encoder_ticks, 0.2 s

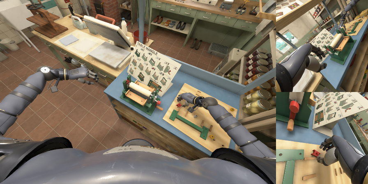R joints -2 48 -20 98 53 -41 -15, 459 -306 61, 3 1 -100, 87 50 4, 32, tips 15 23 125, 21 70 125, 4 70 126, -12 71 122, -28 73 110. L joints 9 62 -15 95 121 -58 -73, 481 301 251, 18 -40 -90, -37 82 -43, 20, tips 15 -30 125, 24 -64 126, 7 -64 126, -10 -40 66, -22 -39 59. Torso joints 910. Base. Camera 118 4 747, 52 3 -85, 6 -100 0
2027,2593,1818,3168,2655,1581,1880,32,15,23,125,21,70,125,4,70,126,-12,71,122,-28,73,110,2154,2756,1880,3132,3421,1385,1216,20,15,-30,125,24,-64,126,7,-64,126,-10,-40,66,-22,-39,59,910,0,0,2048

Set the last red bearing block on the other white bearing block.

2030,2572,1803,3130,2651,1607,1861,32,15,23,124,21,70,125,4,69,126,-13,71,122,-28,73,110,2154,2757,1880,3132,3421,1386,1216,20,15,-29,125,24,-64,126,7,-65,126,-10,-40,65,-21,-39,59,910,0,0,2048
